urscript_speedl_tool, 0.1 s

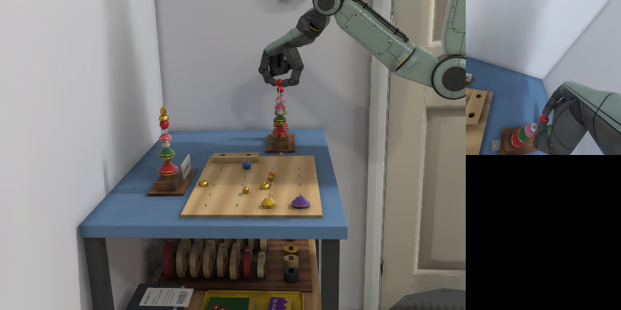R 116 226 1360, -5 100 4, -75 -7 65, 6, tips 23 37 128, 24 73 130, 8 53 78, -13 50 69. Base. Camera 1155, -1 29 96, 100 4 0

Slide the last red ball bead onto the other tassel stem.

speedl(in_tool([0.003, 0.000, 0.027, 0.00, 0.00, 0.00]), a=5)
rq_move(255)
set_thumb([0.000, 0.000, 0.000])
set_index([0.000, 0.000, 0.000])
set_middle([0.000, 0.000, 0.000])
set_ring([0.000, 0.000, 0.000])
set_base([0.000, 0.000, 0.00])
